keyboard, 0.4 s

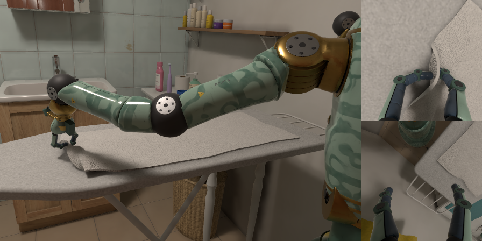R 457 141 787, 0 100 0, -94 0 34, 83, tips 0 -50 96, 0 49 97. L -285 303 618, -21 95 23, 57 -7 82, 2, tips 0 22 97, 0 10 81. Camera 1195, 2 33 95, 100 -5 0

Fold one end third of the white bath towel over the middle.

L> x2
